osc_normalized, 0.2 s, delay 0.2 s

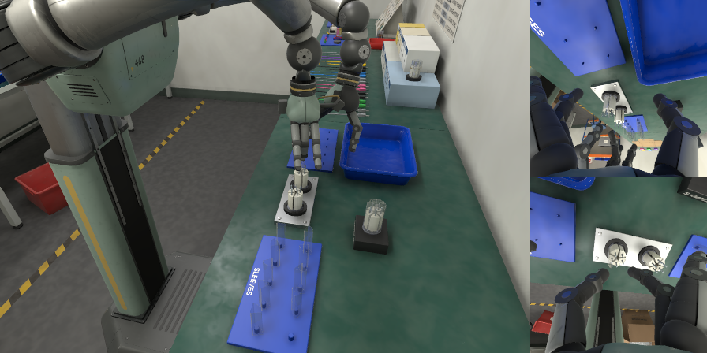R 461 59 125, 2 -9 -100, 30 -95 9, 27, tips 0 -23 145, 23 98 133, 0 21 147, -23 98 133. L 529 166 105, -15 -34 -93, 92 -39 0, 105, tips 0 62 145, 23 -102 129, 0 -61 147, -23 -102 129. Base. Camera 560 -671 568, -21 79 -58, 97 24 -3

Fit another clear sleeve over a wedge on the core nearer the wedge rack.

[-0.005, -0.261, -0.003, 0.000, 0.000, -0.157, 0.53, 0.000, 0.000, 0.000, 0.000, 0.000, 0.000, 0.000, 0.000, 0.000, 0.000, 0.000, 0.000, 0.000, -0.002, 0.000, 0.000, 0.000, 0.000, -0.68, 0.000, 0.000, 0.000, 0.000, 0.000, 0.000, 0.000, 0.000, 0.000, 0.000, 0.000, 0.000, 0.000, 0.000, 0.000]
